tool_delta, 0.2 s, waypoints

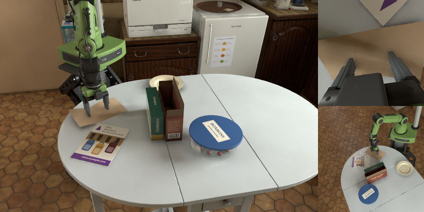R -275 671 948, 0 100 0, -79 0 -61, 80. Camera 690, 0 57 82, 100 0 0

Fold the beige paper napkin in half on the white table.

R500499507
